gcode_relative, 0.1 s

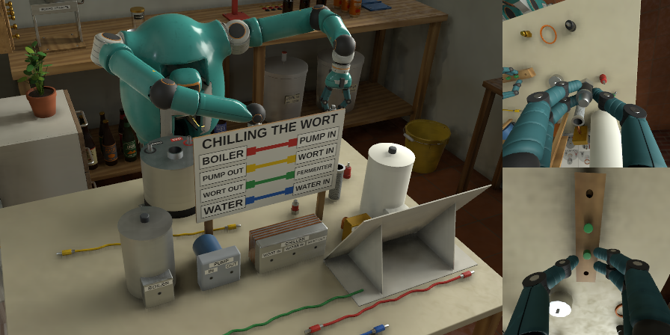R 400 148 829, 0 0 -100, -100 -9 0, 21, tips 0 -20 146, 12 19 147, -12 18 146. L 401 455 1020, 5 -8 -100, 26 96 -7, 11, tips 0 15 145, 12 -15 147, -12 -12 146. Base. Camera 1815 -509 1877, -76 35 -55, 40 91 2

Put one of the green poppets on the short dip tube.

T1 G91 G1 X-0.1 Y0.0 Z-1.0 A0.0 B0.0 C0.0 S21.3
T2 G91 G1 X0.0 Y0.0 Z0.0 A0.0 B0.0 C0.0 S0.0
